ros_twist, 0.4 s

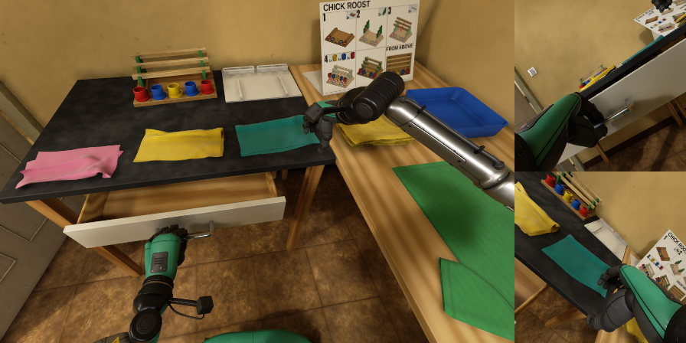R 574 -178 891, 7 1 -100, 97 24 7, 58, tips 15 10 124, 21 83 126, 4 83 125, -12 83 122, -27 85 109. L 398 170 718, 64 -4 -77, -77 -8 -64, 0, tips 15 -41 123, 19 -54 125, 5 -51 124, -13 -54 121, -28 -58 110. Base. Head -3 42. Camera 143 -4 1280, 64 -4 -77, -5 -100 1

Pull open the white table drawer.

right_twist: {linear: {x: 0.000, y: 0.000, z: 0.000}, angular: {x: 0.00, y: 0.00, z: 0.00}}
right_gripper: {position: 0.058}
right_thumb: {thumb_x: 0.000, thumb_y: 0.000, thumb_z: 0.000}
right_index: {index_x: 0.000, index_y: 0.000, index_z: 0.000}
right_middle: {middle_x: 0.000, middle_y: 0.000, middle_z: 0.000}
right_ring: {ring_x: 0.000, ring_y: 0.000, ring_z: 0.000}
right_little: {little_x: 0.000, little_y: 0.000, little_z: 0.000}
left_twist: {linear: {x: -0.103, y: -0.012, z: 0.003}, angular: {x: 0.00, y: 0.00, z: 0.00}}
left_gripper: {position: 0.000}
left_thumb: {thumb_x: 0.000, thumb_y: 0.000, thumb_z: 0.000}
left_index: {index_x: 0.000, index_y: 0.000, index_z: 0.000}
left_middle: {middle_x: 0.000, middle_y: 0.000, middle_z: 0.000}
left_ring: {ring_x: 0.000, ring_y: 0.000, ring_z: 0.000}
left_little: {little_x: 0.000, little_y: 0.000, little_z: 0.000}
cmd_vel: {linear: {x: 0.000, y: 0.000}, angular: {z: 0.000}}
head: {pan: 0.00, tilt: 0.00}
